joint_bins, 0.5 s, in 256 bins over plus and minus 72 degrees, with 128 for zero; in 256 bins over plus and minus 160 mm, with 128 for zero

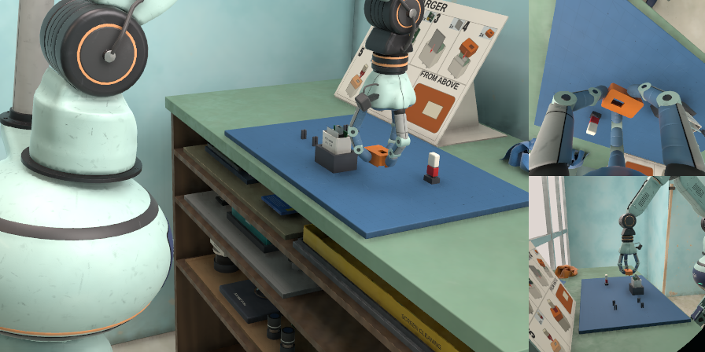R joints -7 30 104 -2 37 -86, 470 63 80, 0 0 -100, -8 100 0, 34, tips 0 -23 146, 22 13 146, -22 13 146. Torso joints 268. Base. Camera -215 -1085 545, 35 86 -36, 93 -37 2

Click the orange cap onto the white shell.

123 122 127 128 136 133 34 128 128 128 128 128 128 128 128 128 128 128 128 128
